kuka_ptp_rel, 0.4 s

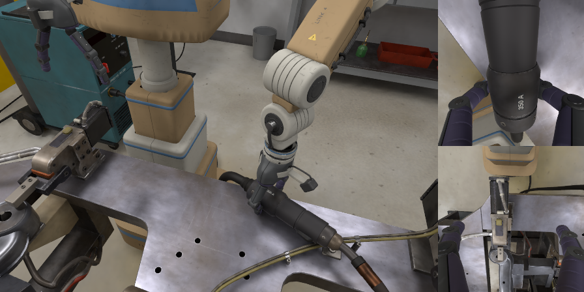R joints 115 -14 -97 75 -83 26 90, 346 17 1093, 0 0 -100, 0 100 0, 126, tips 0 -74 146, 0 74 147. L joints 93 58 -126 90 -55 1 -84, 361 458 866, 2 0 -100, 90 -44 2, 38, tips 0 33 145, 0 -22 146. Torso joints 579. Camera 747 469 1392, -68 -23 -70, -33 95 1

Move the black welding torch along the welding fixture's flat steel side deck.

R: PTP_REL {A1 0.02, A2 -0.05, A3 -0.02, A4 -0.09, A5 -0.01, A6 0.04, A7 -0.05}
L: PTP_REL {A1 0.50, A2 0.16, A3 0.09, A4 0.21, A5 -0.52, A6 0.15, A7 0.00}
L: GRIP(82.4)
L: SET_thumb({thumb_x 0.0, thumb_y 26.3, thumb_z 0.3})
L: SET_index({index_x 0.0, index_y -33.7, index_z -0.2})
